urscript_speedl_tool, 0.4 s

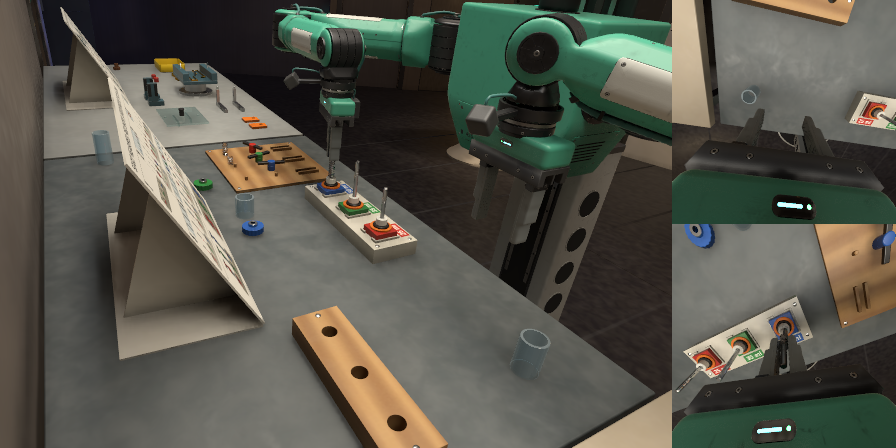R 18 341 941, 0 100 0, -23 0 97, 13. L 229 269 531, 0 100 0, -47 0 88, 57. Base. Camera 453, 3 48 88, 100 -7 0

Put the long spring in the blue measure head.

speedl(in_tool([-0.002, -0.002, 0.000, -0.01, 0.00, 0.00]), a=5) # right
rq_move(197) # right
speedl(in_tool([0.000, 0.000, 0.000, 0.00, 0.00, 0.00]), a=5) # left
rq_move(123) # left
set_base([0.000, 0.000, 0.000])
